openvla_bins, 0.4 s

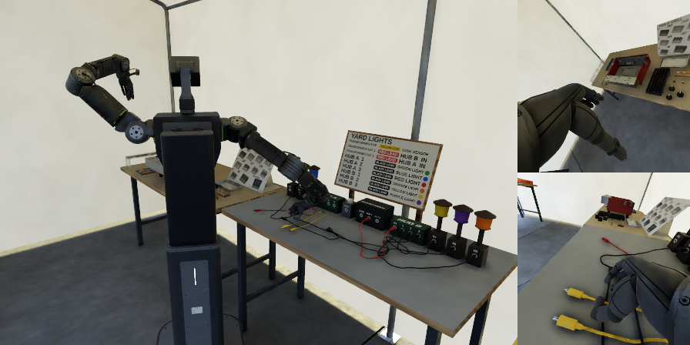R 170 229 1739, -44 90 1, -47 -24 85, 16, tips 14 20 91, 14 59 92, 5 37 62, -9 34 55, -18 33 50. L -674 -390 1818, 0 96 28, 17 28 -95, 81, tips 13 10 103, 18 -89 104, 3 -90 105, -11 -90 102, -24 -88 86. Base. Camera 1570, 0 -96 -28

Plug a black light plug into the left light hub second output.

137 124 133 129 174 141 51 128 128 128 128 128 128 128 128 128 128 128 128 128 128 128 128 128 128 128 128 128 255 128 128 128 128 128 128 128 128 128 128 128 128 128 128 128 128 128 128
